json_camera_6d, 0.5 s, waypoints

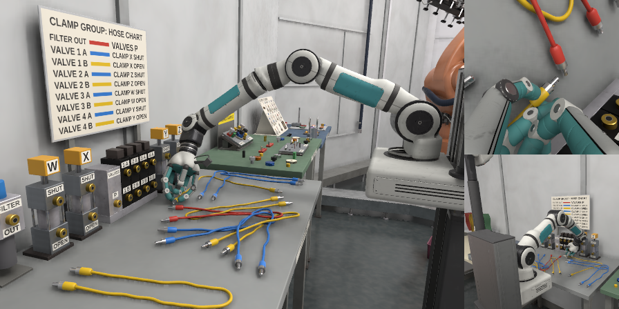R -179 135 1107, -20 91 -35, -98 -20 4, 14, tips 0 -16 145, -20 7 93, 12 16 147, -4 9 147, 12 4 124. Base. Camera 393, 1 -98 -22
{"arm": {"position": [-0.179, 0.135, 1.107], "rotation": [0.035, -0.350, -0.936, -0.978, -0.203, 0.040], "gripper": 0.014, "thumb": [0.000, -0.016, 0.145], "index": [-0.020, 0.007, 0.093], "middle": [0.012, 0.016, 0.147], "ring": [-0.004, 0.009, 0.147], "little": [0.012, 0.004, 0.124]}, "base": [0.000, 0.000, 0.000]}

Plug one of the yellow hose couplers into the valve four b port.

{"arm": {"position": [-0.179, 0.127, 1.105], "rotation": [0.035, -0.350, -0.936, -0.978, -0.204, 0.040], "gripper": 0.000, "thumb": [0.000, -0.005, 0.139], "index": [-0.020, 0.007, 0.094], "middle": [0.013, 0.017, 0.147], "ring": [-0.001, -0.004, 0.140], "little": [0.013, 0.004, 0.124]}, "base": [0.000, 0.000, 0.000]}
